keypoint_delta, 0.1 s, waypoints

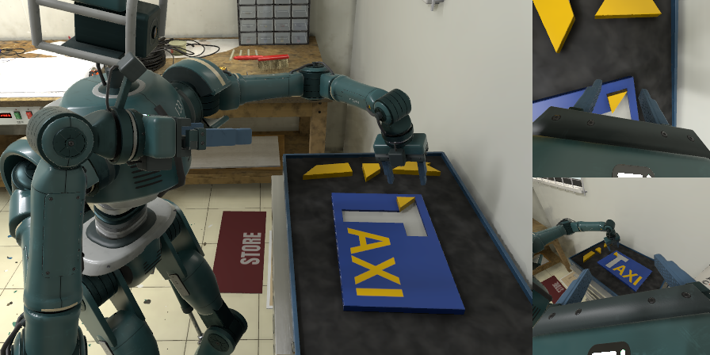R -73 310 581, 77 29 56, 63 -29 -72, 110. L 328 630 937, 31 95 9, 86 -24 -44, 66. Base. Camera 695, -1 55 83, 100 1 0

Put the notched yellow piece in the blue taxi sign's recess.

R500500500 L511500543513490509500507436 B500500500
